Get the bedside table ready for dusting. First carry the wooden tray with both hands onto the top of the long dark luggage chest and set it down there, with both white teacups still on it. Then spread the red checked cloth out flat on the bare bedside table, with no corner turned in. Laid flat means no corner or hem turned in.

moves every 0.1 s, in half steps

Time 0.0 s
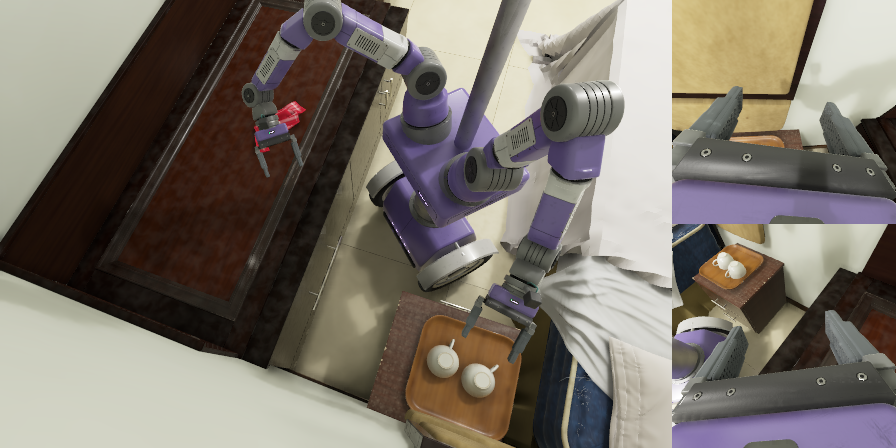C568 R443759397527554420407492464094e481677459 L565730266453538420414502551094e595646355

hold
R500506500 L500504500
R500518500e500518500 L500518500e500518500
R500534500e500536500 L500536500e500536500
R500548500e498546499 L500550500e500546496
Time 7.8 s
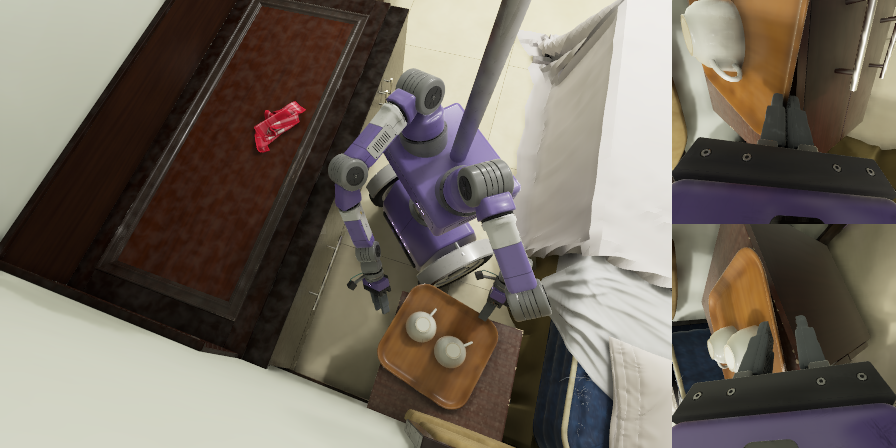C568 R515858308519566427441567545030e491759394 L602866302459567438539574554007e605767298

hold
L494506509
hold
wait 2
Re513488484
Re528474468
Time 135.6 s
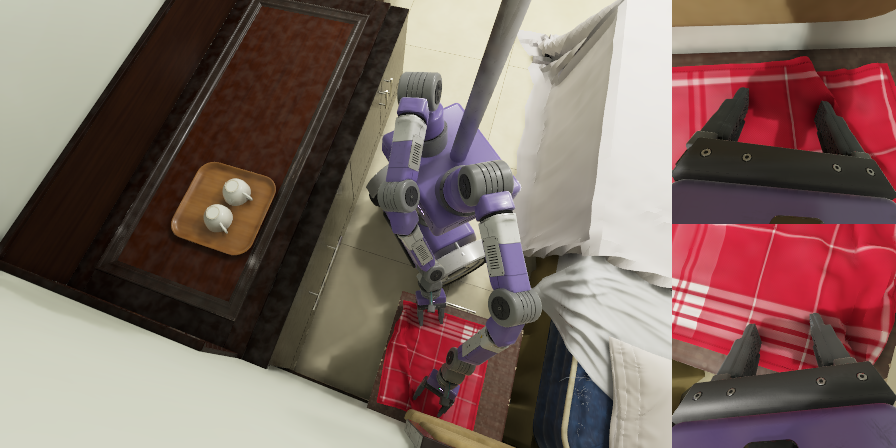C568 R556866298505579438400500492060e527763374 L547866231462574445418500557080e593758293

R466504515 L467502513e459490494
R466504515 L468502511
R467504513 L468502511
R467504513 L470502512
R471504512 L472502510e464494499
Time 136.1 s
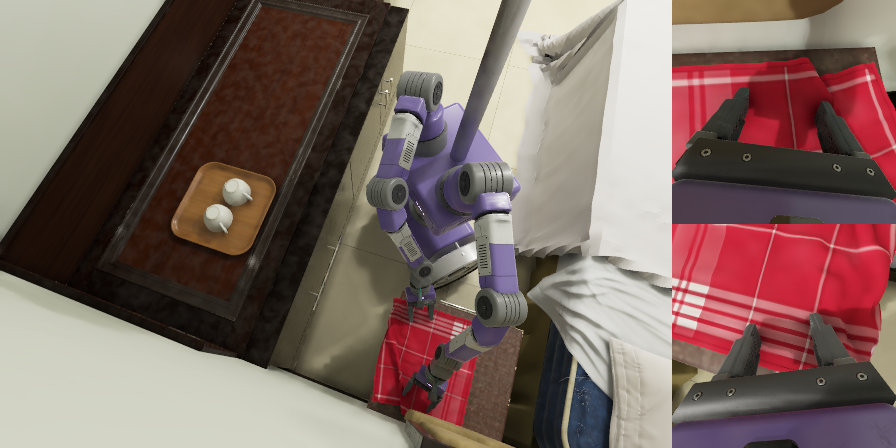C568 R548866302505579438400500492060e519762377 L538866234461574445418500557080e584756292

R474504511 L475502509e464496499
R482504508 L482502508
R487504506 L490502504
L496502500
hold
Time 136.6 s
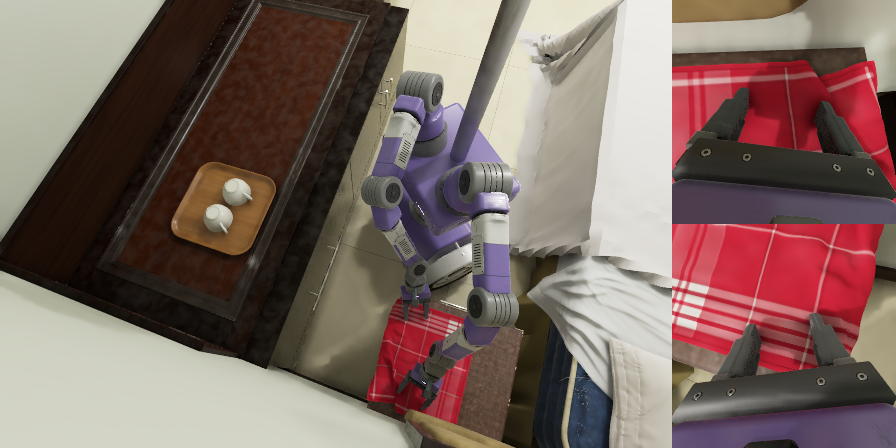C568 R544867303505579438400500492060e515762378 L535866236462574445418500557080e579755292

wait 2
R499504502
hold
L498500499
L500492500
L504482501e494476498
L514472508500504500500e501462496
L529472520500508500500e521462496
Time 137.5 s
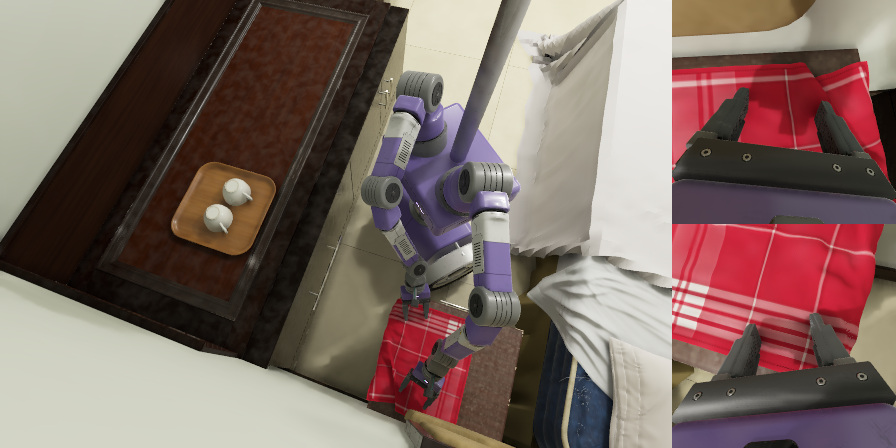C568 R544867303505579438400500492060e515762378 L537862237461574446419500559080e578750291

L551482535500512500500e553470497
L566490546500516500500e571480500
L574496553500518500500e578482505
L574498553500518500500e576486509
L568502551500516500500e573496512
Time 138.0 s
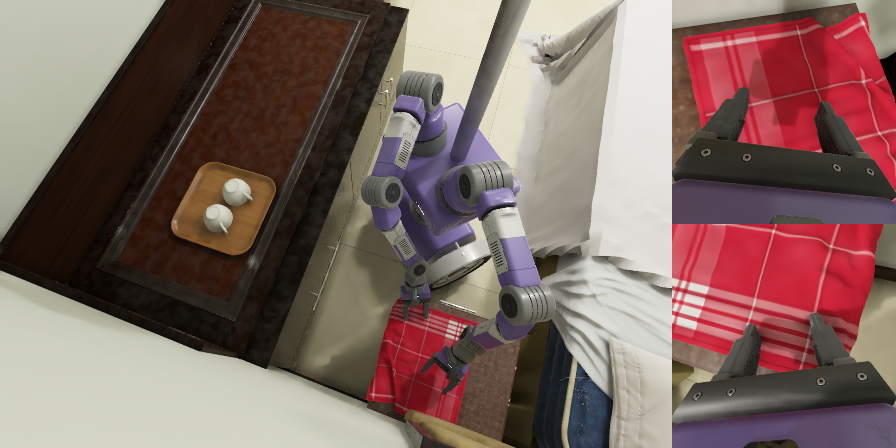C568 R544867303505579438400500492060e515762378 L555860251453574452429501570080e596744292

L558506543502514501500e556500511
L544516530502510501500e538510509
Re505498498 L529522520500506500500e523518507
L516524513
L510522508
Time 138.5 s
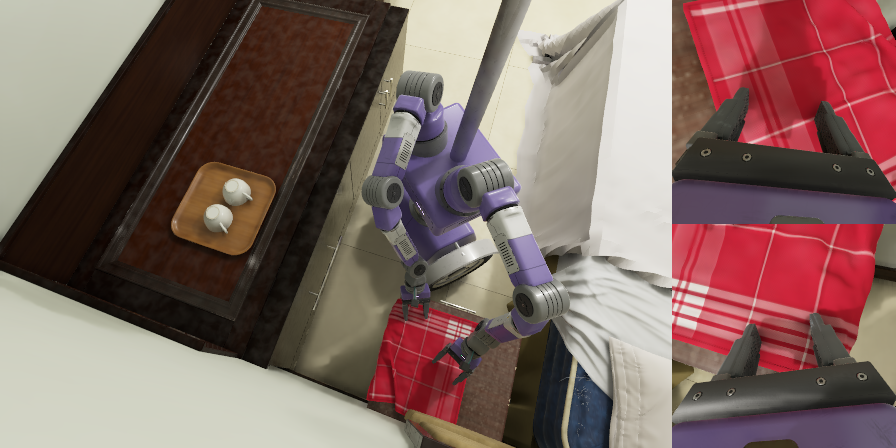C568 R544867303505579438400500492060e515762378 L564864257450574455434500575080e605747294

L509520506
R499502502 L506512502
R499494502
R499482502
R494466504500498500500 L500502500
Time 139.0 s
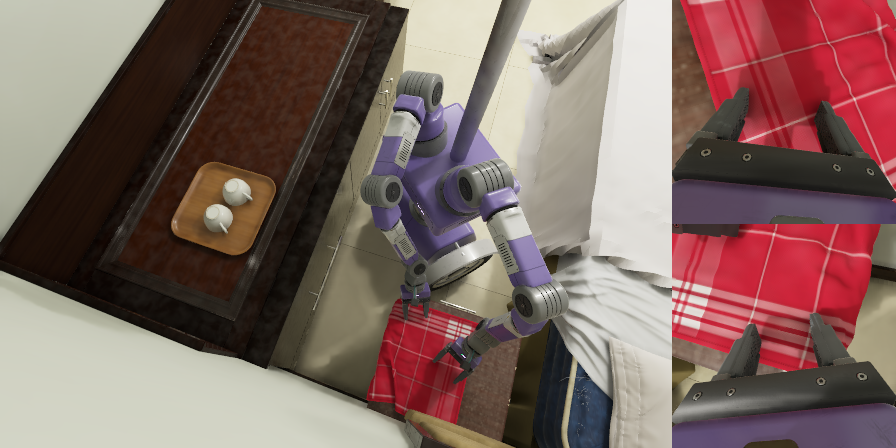C568 R544864303505579439400500492060e515760378 L565866258450574455433500575080e606749295

R485458511498494499500
R465460523498490499500
R447468535498486499500
R435476545496482499500
R428480551496478499500
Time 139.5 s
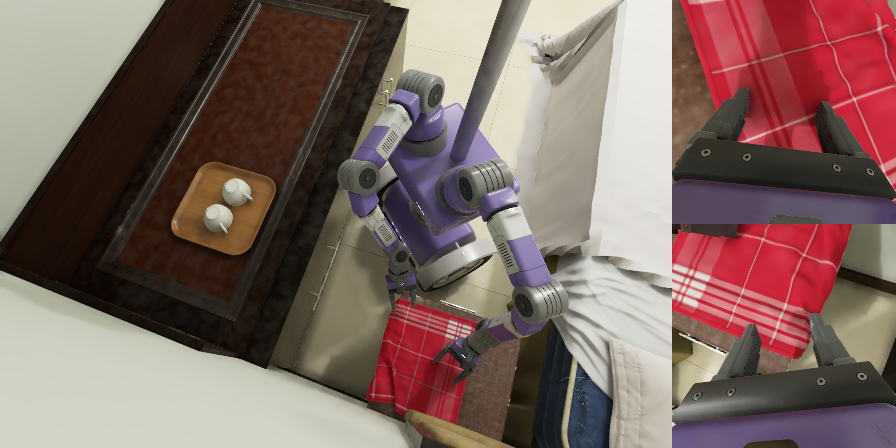C568 R531855312513577438402500479060e498752386 L565866258450574455433500575080e606749295

R425482552496478499500
R427482553496478499500
R430482552496478499500
R436484548496480499500
R452488535496486499500
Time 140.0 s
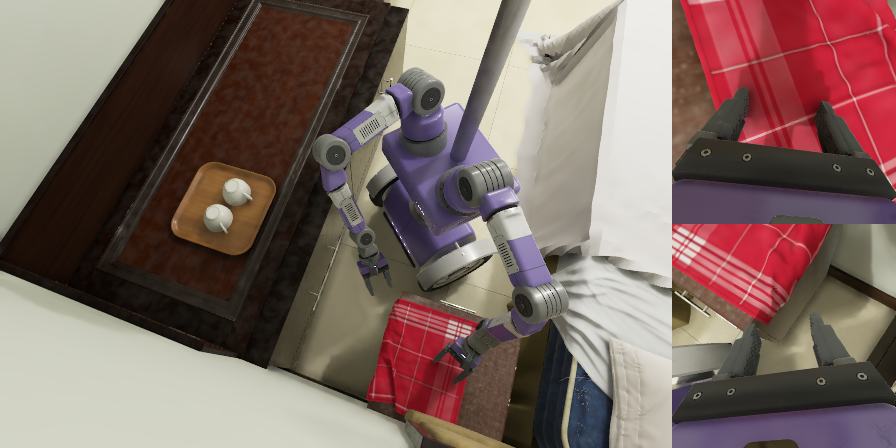C568 R513850326526575439408500461060e479750406 L565866258450574455433500575080e606749295

R468492522498492499500
R486498509500496500500
hold
hold
R500500500 L502502501
L504502500
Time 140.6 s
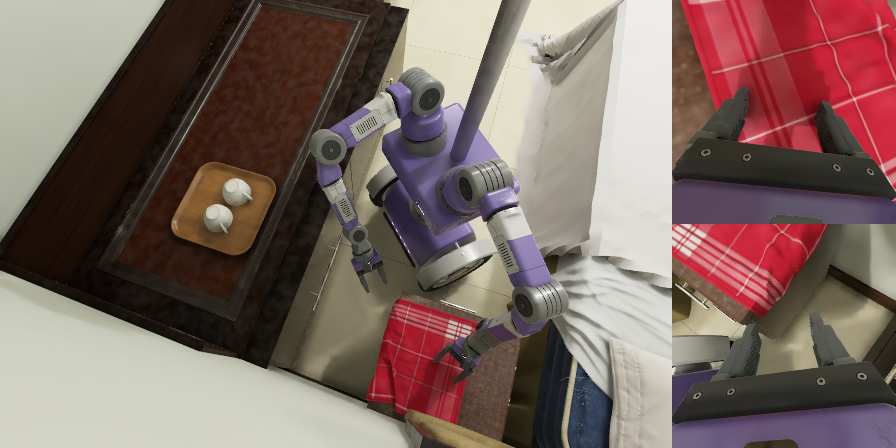C568 R510849328528574439409500458060e476750410 L565866258450574455433500575080e606749295

L507502499
L513502494
L518502492
L520502493
L520502493
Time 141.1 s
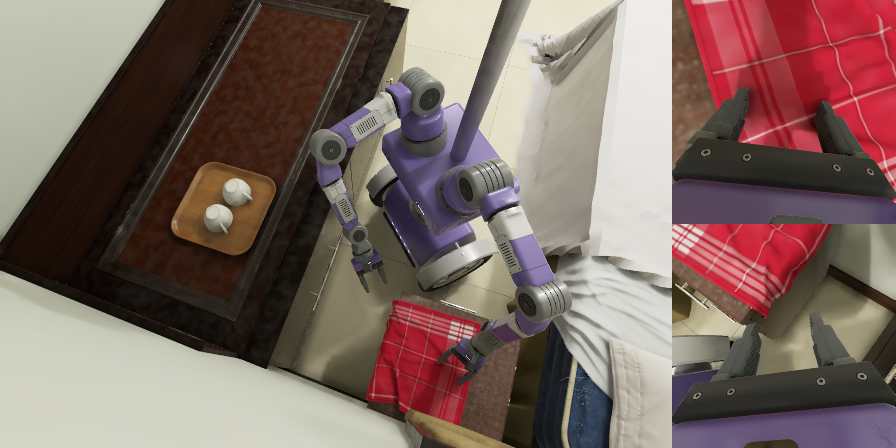C568 R510849328528574439409500458060e476750410 L569866257450574455434500575080e608749295

L521502491
L523502492
L523502492
L523502492
L521502491
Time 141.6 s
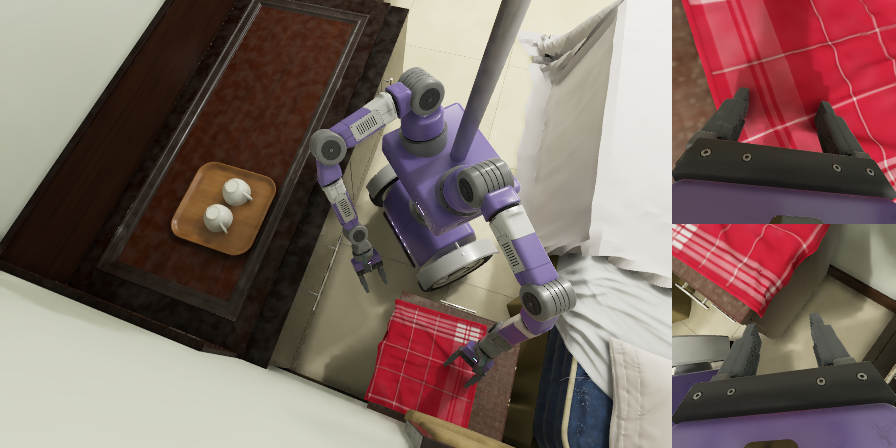C568 R510849328528574439409500458060e476750410 L575866255450574455434500575080e611750296

L521502491
L523502492
L523502492
L523502490
L525502491
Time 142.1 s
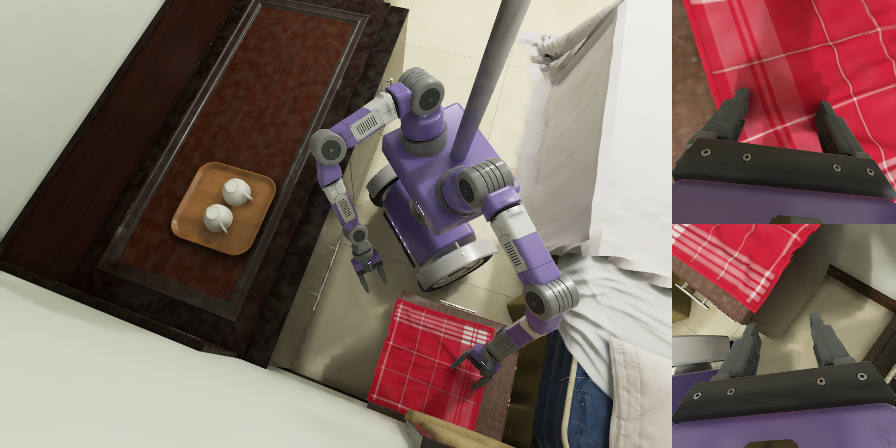C568 R510849328528574439409500458060e476750410 L580866252450574455434500575080e613750297

L530502488
L533502487
L530502488
L528502490
L523502492
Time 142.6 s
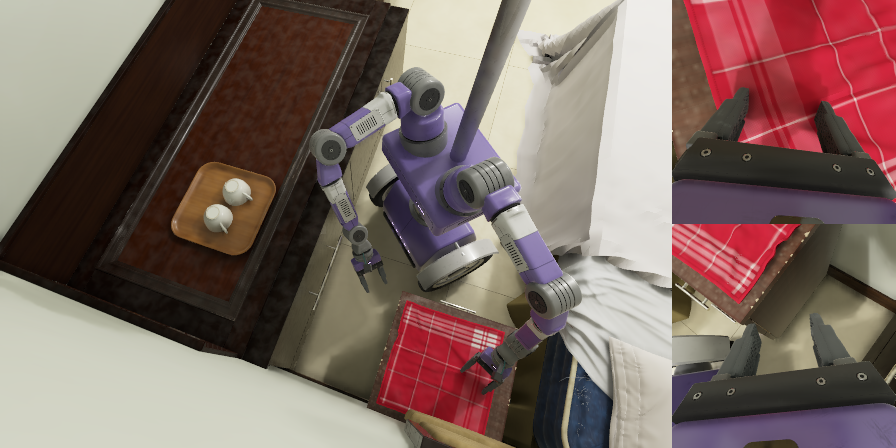C568 R510849328528574439409500458060e476750410 L588866249450574455433500575080e615751298

L517502494
hold
hold
hold
L500496500
L502486501
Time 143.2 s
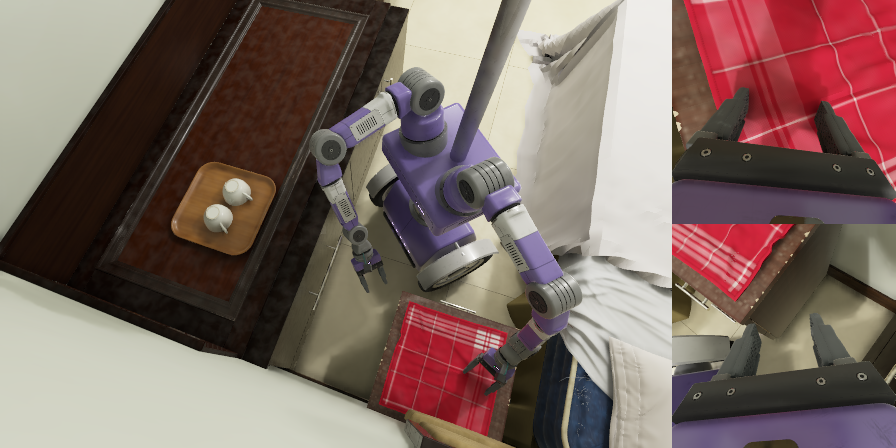C568 R510849328528574439409500458060e476750410 L589866249450574455433500575080e615751298

L503472503
L504460510500498500500
L512452524500496500500
L520446540500496500500
L529446557500494500500
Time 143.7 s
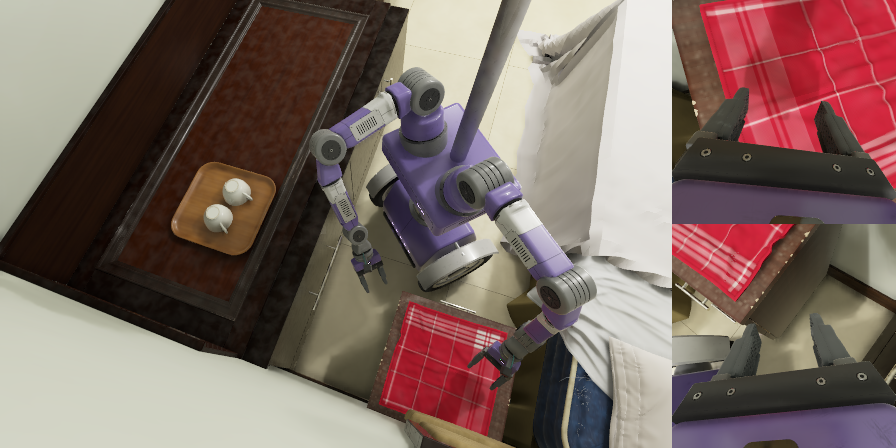C568 R510849328528574439409500458060e476750410 L592855254452575454432500573080e619739300

L533448567499492502500
L538450573499490502500e534444529
L539450574500490500500e532444532
L539450576502492501500
L537450575502492501500
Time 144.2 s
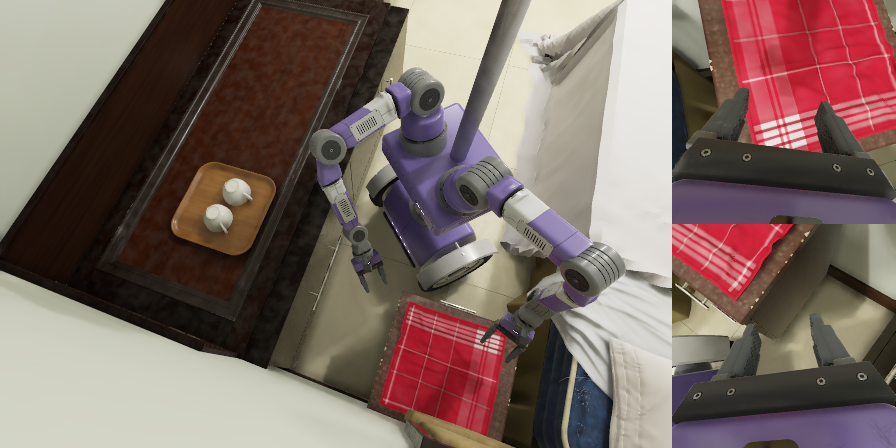C568 R510849328528574439409500458060e476750410 L603841274456574450425500567080e627722307

L534456565500492500500
L530464555499492502500
L520474540
L513484527500498500500
L506492513
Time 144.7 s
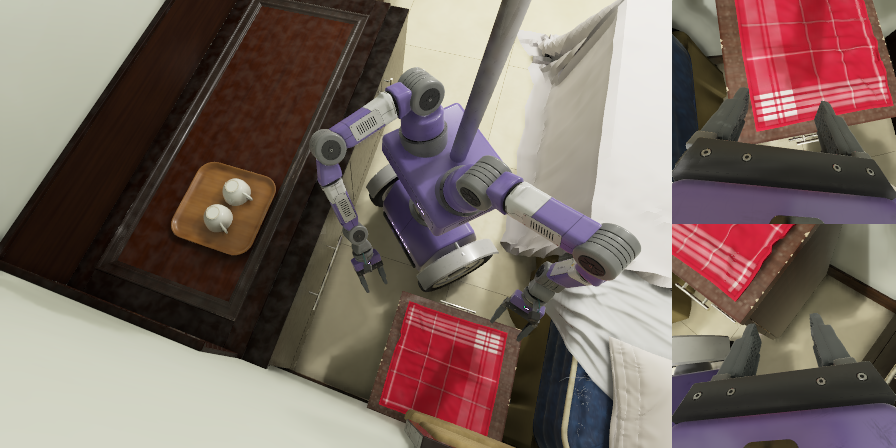C568 R510849328528574439409500458060e476750410 L609832288459574447422500562080e630714313

hold
hold
hold
hold
hold
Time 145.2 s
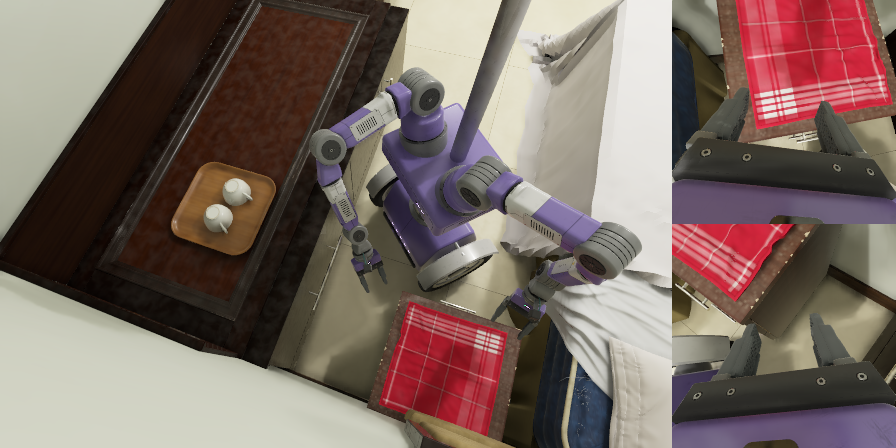C568 R510849328528574439409500458060e476750410 L610831288459574447422501562080e630713314

hold
hold
hold
hold
hold
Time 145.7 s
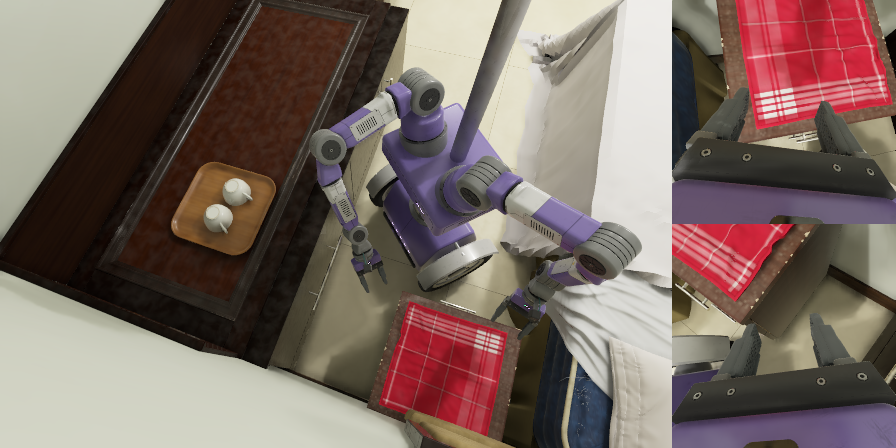C568 R510849328528574439409500458060e476750410 L610831288459574447422500562080e630713314

done
